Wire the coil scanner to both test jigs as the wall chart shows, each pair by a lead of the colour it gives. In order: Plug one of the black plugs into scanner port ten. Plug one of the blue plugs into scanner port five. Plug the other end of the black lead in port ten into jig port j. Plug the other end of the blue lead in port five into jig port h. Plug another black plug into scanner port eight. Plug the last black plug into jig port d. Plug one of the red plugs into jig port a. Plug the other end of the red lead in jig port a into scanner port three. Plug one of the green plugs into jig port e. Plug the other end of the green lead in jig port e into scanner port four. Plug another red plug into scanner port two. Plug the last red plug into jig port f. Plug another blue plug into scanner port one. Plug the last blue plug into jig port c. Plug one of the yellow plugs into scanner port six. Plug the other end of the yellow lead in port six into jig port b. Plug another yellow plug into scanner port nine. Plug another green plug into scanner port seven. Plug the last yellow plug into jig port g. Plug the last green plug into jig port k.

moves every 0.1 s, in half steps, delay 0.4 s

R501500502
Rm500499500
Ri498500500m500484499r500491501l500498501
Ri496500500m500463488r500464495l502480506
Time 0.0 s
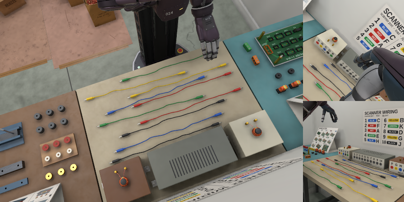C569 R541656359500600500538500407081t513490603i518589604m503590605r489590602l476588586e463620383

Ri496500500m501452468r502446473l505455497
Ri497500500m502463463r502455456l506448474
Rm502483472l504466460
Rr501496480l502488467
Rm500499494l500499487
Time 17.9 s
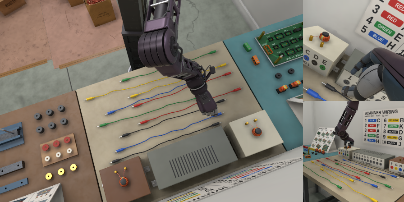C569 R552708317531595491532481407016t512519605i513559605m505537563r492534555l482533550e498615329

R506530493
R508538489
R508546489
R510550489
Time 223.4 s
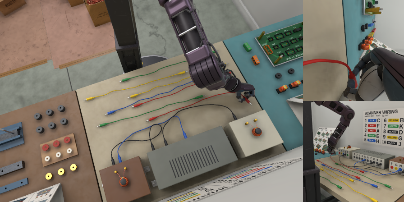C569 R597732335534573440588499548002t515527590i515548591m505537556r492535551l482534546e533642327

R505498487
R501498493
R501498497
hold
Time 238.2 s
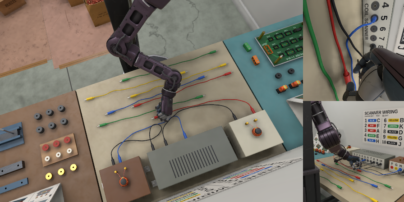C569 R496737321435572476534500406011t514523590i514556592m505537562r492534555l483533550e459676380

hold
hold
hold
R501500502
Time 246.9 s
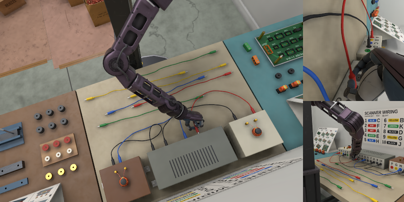C569 R538733304525572435594499534003t515527590i515548591m506537556r492535550l482534546e461659349

hold
R502500499496500502500t499503499i501496498
R502498499493500499500m500500499r499501499l500500499
R503498501489500496500t499504499i501495498m500500498r499501498
R503498501488500494500l500500498
R503498501490500498500m500500498r500501498
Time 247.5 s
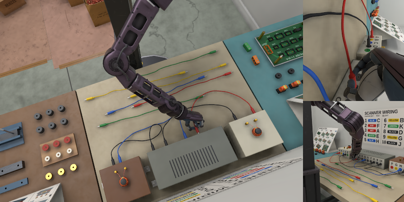C569 R538733304525572435594499534003t515527590i515548591m506537556r492535550l482534546e461659349

Rt500503499i500497498m500501499l500501499
Ri500496498
Rt500504499
Rt500505498i501495498
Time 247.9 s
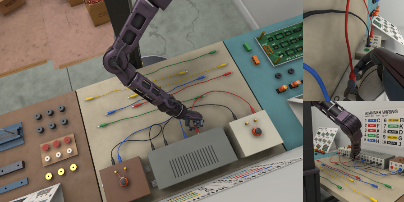C569 R538733304526567431594499535002t514527590i516548591m506537555r491535549l482534544e460662353

Rt500506497i501494497
Rt501511495i502489494r500499500
Rt501516492i503485491
Ri503485490
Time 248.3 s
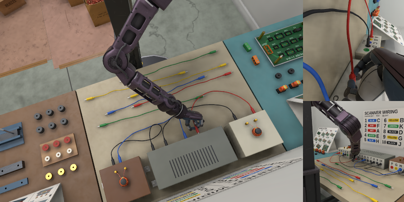C569 R538732304526566430594500534003t514527590i515548591m506538554r491536548l482535544e460663353

R501500502i501486491m500500499r500501499l500500499
Rt502517491i502484489
Ri503484489
Rt503517491
hold
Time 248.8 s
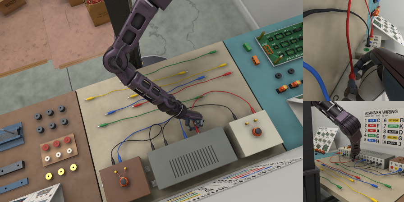C569 R538732303526566430594500534002t514528590i516547592m506538554r492535548l482535544e460663353

hold
R504500498
R505500496
R506500493
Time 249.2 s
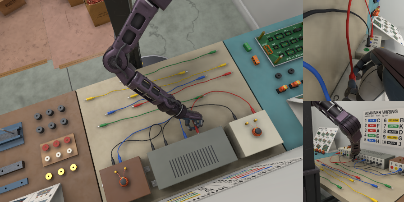C569 R538732303526566430594500534002t514528590i516547592m506538553r492536547l482535543e460663354

R505500491
R505500491
R505500491
R506500488
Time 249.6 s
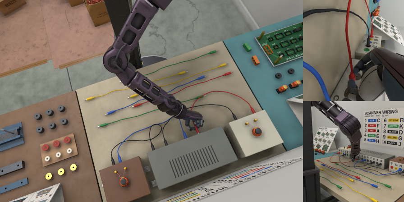C569 R538733303526566430594500534002t514528590i516547592m506538553r492536547l482535543e460663353

R507500486
R506500484
R506500484
R505502487
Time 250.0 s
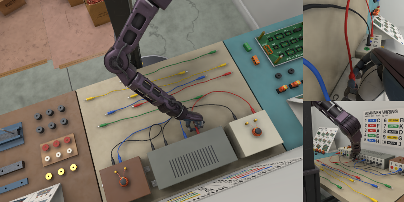C569 R538733302526566430594500535002t515527590i516547592m506538553r492536547l482535543e461663353

hold
R505500491
hold
hold
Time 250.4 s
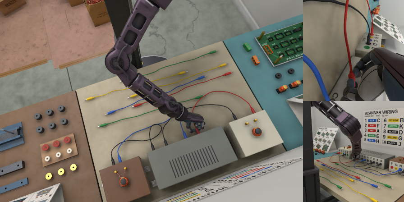C569 R539733301526566430594499535002t516527590i516547591m506538553r492536547l482535543e462663352

R504500494
R502500495
R501500497
R500500500
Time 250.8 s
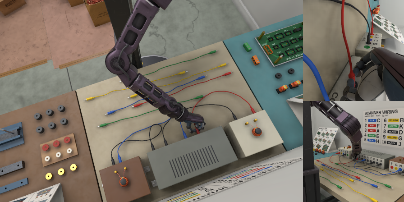C569 R539733301526566430594499535002t516528590i516547591m506538553r492536547l482535543e462663352

R501500502
R500500504
hold
Rt500515492i503486492
Rt499510495i502491495
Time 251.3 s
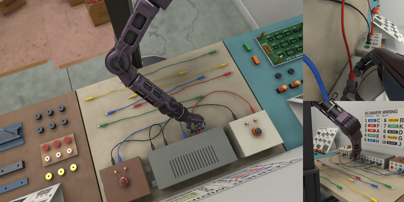C569 R539733301526566430594499534002t516528590i516547591m506538553r492536547l482535543e462663352

Rt499507496i502492496
hold
Rt499508496i499492495
R502500504t500510495i500490494
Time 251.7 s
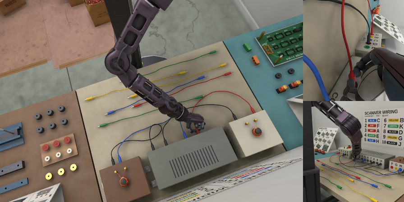C569 R539733301526566430594500534002t516528591i515547591m506538553r492536547l482535543e462663352

Rt500508497i500493496
hold
R500498504
Ri501492495
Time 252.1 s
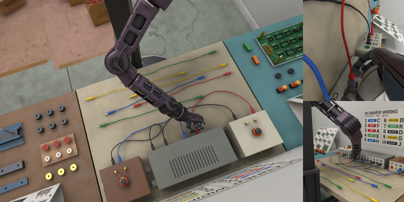C569 R539733301526566430594500534002t515528590i517547592m506538553r492536547l482535543e462663352

hold
R500500504t501509495i501490494
Rt502508496i502492495
Rt502510495i502490494
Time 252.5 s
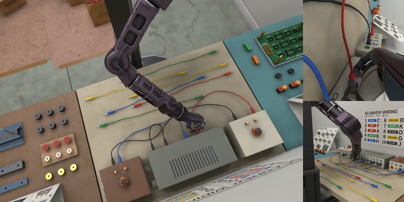C569 R539733301526566430594500534002t514528591i516548592m506538553r492536547l482535543e462663352

Rt502511494i502489493
Rt502513493i502487492
Rt502515492i502486490
Rt503516491i501485489
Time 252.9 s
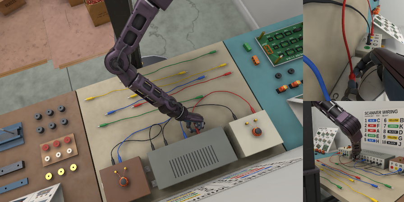C569 R539733301526566430594500534002t514528591i515548592m506538553r492536547l482535543e461663353

Rt503513493i501487491
Rt501505498i500495498
Rt501499500i501501500
Rt500497500i501503500
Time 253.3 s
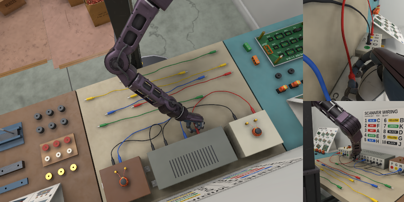C569 R539733301526566430594500534002t514528591i517547592m506538553r492536547l482535543e461663353

Rt500494501i501505500
Rt501493500i500508499m500499504r500498502l500499503
Rt501498500i499506499m500500505r500499503
Ri498503499m500500505r500498506l501498505
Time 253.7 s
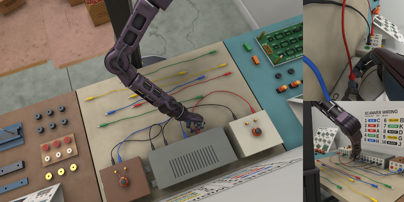C569 R539733301526566430594500534002t513528591i516548593m506538553r492536547l482535543e461663353

R502498504m500500505r500499504l500500503
R501490506m500499504l500500503
R499482512i499500500m500499504r500500502l500500501
R499472521500494500500r500500503l501499502
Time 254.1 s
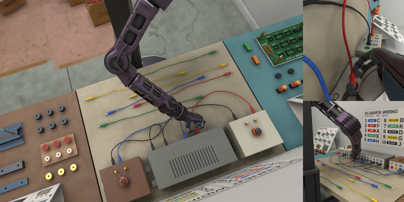C569 R539733302526566430594500534012t514521591i517555592m506537556r492535549l481534545e461663353

R497466530501486502500
R498460538501476502500
R499460545502470504500
R498462547502468504500
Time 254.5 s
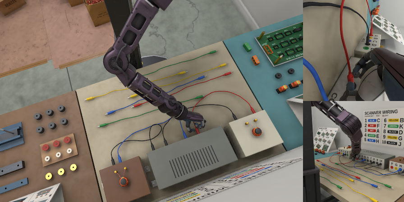C569 R538731302526566430594500534010t514523591i515556591m506536561r492534553l481533548e460661352

R498466547502468504500
R502476546502466504500e486482502
R503484545502466504500
R503494543502466504500
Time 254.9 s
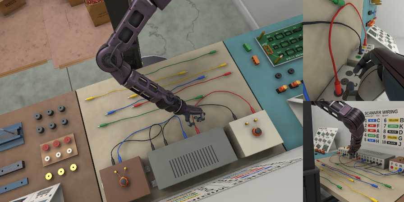C569 R538724309534567434588501547010t514523591i514556591m506536562r492534555l482533550e456654350

R503498543502466504500e499504503
R505500544502466504500
R507500543503468505500
R505500544503468505500e507500492
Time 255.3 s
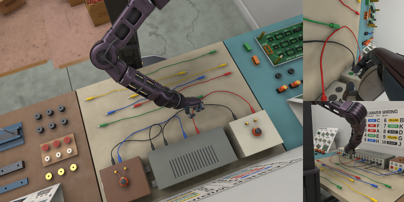C569 R538719318546569444576502565010t514523591i514556591m506536562r492534555l482533550e453649349

R504500542503468505500e506510499
R505500539504470503500e507516506
R505500535502472504500e509518505
R505500529502478504500
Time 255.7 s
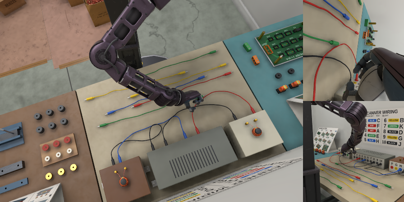C569 R538719326555571456560503580010t514523591i514556591m506536562r492534555l482533550e453648349

R505500524502482504500e505514502
R504500518501486502500
R502500514500490500500e503514507
R502498508500494500500
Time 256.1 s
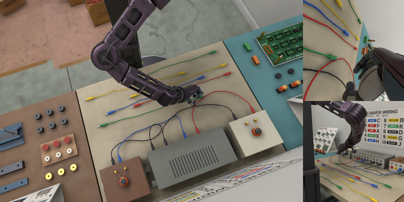C569 R539719334561573469542503591010t514523591i514556591m506536562r492534555l482533550e454650349

hold
R503500501
hold
hold
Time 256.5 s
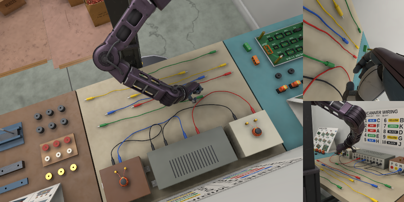C569 R539719338563574476533503594010t514523591i514556591m506536562r492534555l482533550e455652350

Rt500500501i500501502
Rt500494507i498508509
Rt500483513i498520513
Rt501472512i499527510
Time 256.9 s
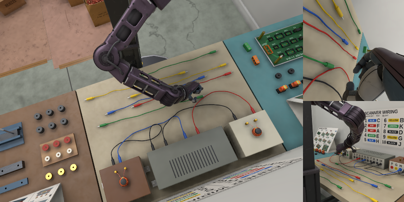C569 R539720338563574476532503595010t514523591i514556591m506536562r492534555l482533550e455653350

Rt500474506i500523504
Rt498482500i501512500
Ri501506499
Ri500502499
hold
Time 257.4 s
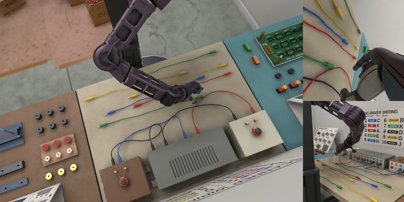C569 R539720338563574476532503595035t515508603i512575604m506536562r492534555l482533550e455653350

Rt500499500
hold
hold
hold
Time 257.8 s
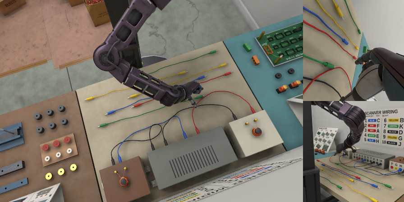C569 R539720338563574476532503595060t513490603i513588604m506536562r492534555l482533550e455653350

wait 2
R502502504501496502500t500512501i500483502e504508503
R503504505501492502500t500514501i500482502
R503508505501486502500i500484501e512522503
R505510506501480502500t500511500i500489500e517528503
R506514508502474504500t500512500i500489500e524532500
R505516511503470505500t500513500i500488500
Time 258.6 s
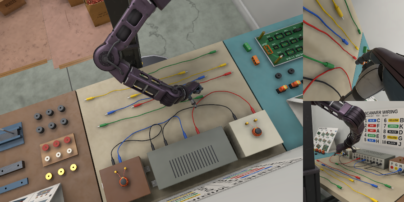C569 R539720338563574477531503595057t513491604i513586604m506536562r492534555l482533550e455653350

R505518511503468505500t500510500i500488500
R507518510501466506500t500509500i500494500
R508520512500466504500t500509500i500494500
R508518512502466504500t500502499i501495499
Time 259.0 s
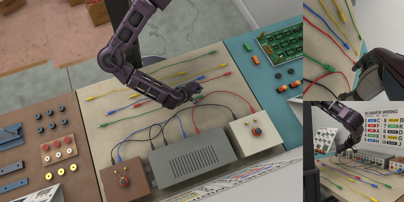C569 R539722339565575485519502598031t513508605i513566605m506536562r492534555l482533550e458658351

R505518511503470505500t501510497i502485496m500500498r500500498l500501499
R506520508503472505500t500502499i500496499m499500500r500499500l500500501
R504526509500478504500t500512498i501490497m500500498r500500499l500500499e538504478
R506528508501484502500t499499502i499508502m500500501r500500501l500500501e536502478
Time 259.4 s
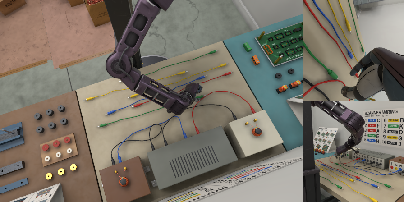C569 R540725341564577500497502600013t513520605i513556606m506536562r492534555l482533550e465659345

R505526506501490502500t500502500i500499500
R504522505501492502500t500496501i499508502e524500486
hold
R501504502i499505501
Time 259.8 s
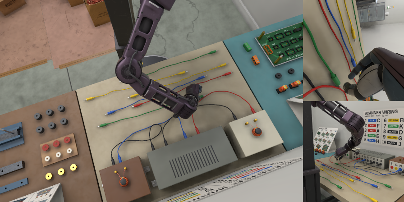C569 R541730343560579513479500598002t513526603i514546604m505536562r492533555l482533550e472660341

R501500502
hold
hold
R503502501
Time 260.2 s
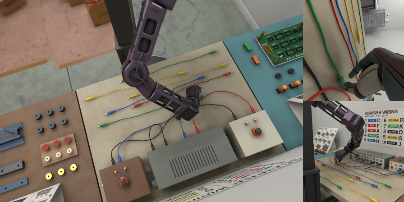C569 R541734344559579517473499596004t513526604i513551605m506536562r492534555l482533550e477660338

R503506501
R503510501
R501510502
R501510502
R503510501
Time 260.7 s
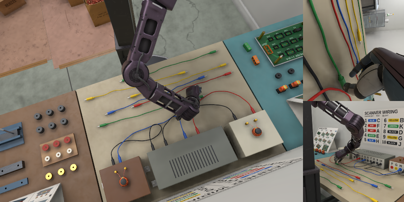C569 R541734343559579517473499596006t513525604i513552605m506536562r492534555l482533550e477660338

R503508501
R503506501498500501500
hold
hold
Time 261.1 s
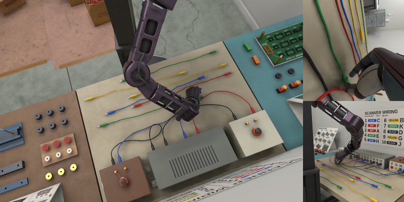C569 R542736343559579517473499596006t513525604i513552605m506536562r492534555l482533550e478662339

hold
R501500502
R501504502
hold
R501504502
hold
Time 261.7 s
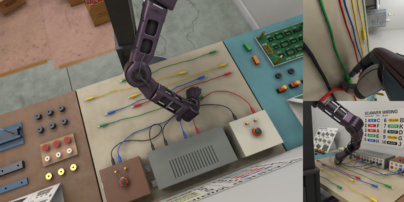C569 R542738343559579517473500596006t513525604i513552605m506536562r492534555l482533550e479662339

Rt500500501
Ri500501500
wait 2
Rt500505500i500496500
R502502504500500500500
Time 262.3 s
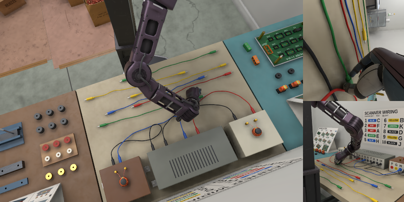C569 R542738343559579517473500596006t512526604i513553605m506536562r492534555l482533550e479663339

Rt501506500
R503500501i501495500
Rt501504499i501496499
R503502501t501509497i501492497m500500498r500500498l500500498
Rt501510496i501490496m500500497
Rt501510497i502489497r500500497l501500498
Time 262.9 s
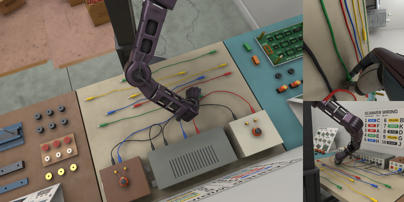C569 R542738343559579517473500596002t512529605i513551606m506536562r492534555l482533550e479663339

Rm500500497l501500498
Rm500500497r500500498
Rr500500498l500500498
hold
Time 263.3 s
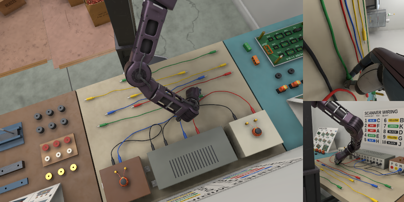C569 R542738343559579517473499596000t512531605i513551605m506537561r492534554l482533549e479663339

R501496502m500500497r500500498l500500498
R502492504
R504484503500504500500t501508497i501491497r500500498l500501498
R504474503500510500500t501506498i500494498m500501499r500501499
R503468501500518500500t501505498m500501500l500501500
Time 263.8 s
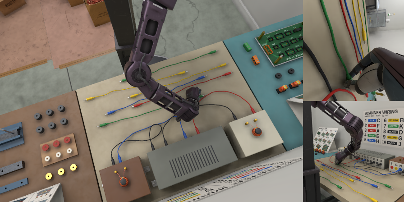C569 R542738343559579517473499596000t512531605i513551606m506537557r492534551l482533546e479663339

R504466500500526500500i501495498m500500501r500501501
R508468498500532500500m500499502l500500501
R508470498500534500500
R512474497499532498500
